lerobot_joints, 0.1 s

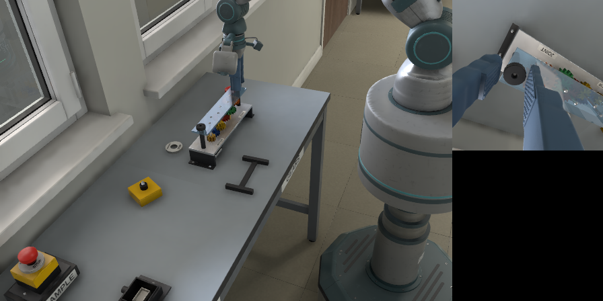R joints -19 37 104 7 40 -18, 539 197 131, -3 7 -100, -52 85 8, 33. Torso joints 170. Base. Camera -342 1108 858, 57 -55 -61, -73 -68 -8
{"j1.pos": -19.1, "j2.pos": 37.2, "j3.pos": 103.6, "j4.pos": 7.2, "j5.pos": 39.7, "j6.pos": -17.9, "grip.pos": 37, "t1.pos": 169.9, "forward.pos": 0.0, "left.pos": 0.0, "turn_left.pos": 0.0}

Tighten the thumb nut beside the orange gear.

{"j1.pos": -19.2, "j2.pos": 37.7, "j3.pos": 102.7, "j4.pos": 5.0, "j5.pos": 42.8, "j6.pos": -46.0, "grip.pos": 37, "t1.pos": 169.9, "forward.pos": 0.0, "left.pos": 0.0, "turn_left.pos": 0.0}
